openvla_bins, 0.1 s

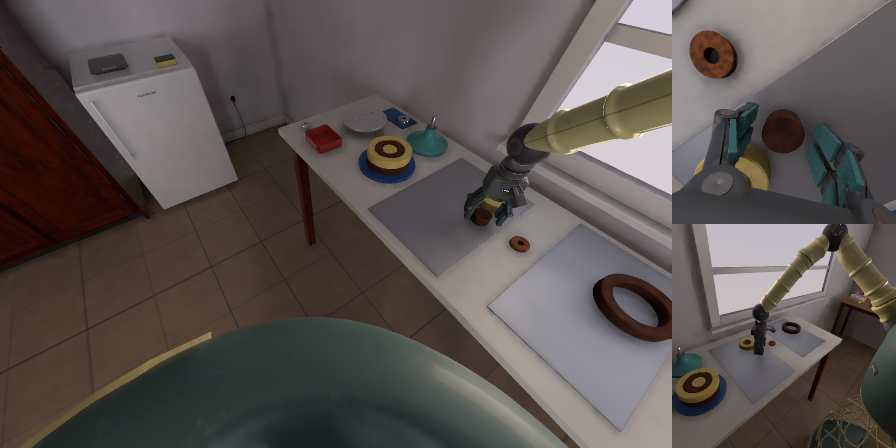R 421 -30 746, 0 62 78, -96 -21 17, 74. Camera 602, 0 -62 -79

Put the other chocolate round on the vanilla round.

128 129 129 128 128 128 169
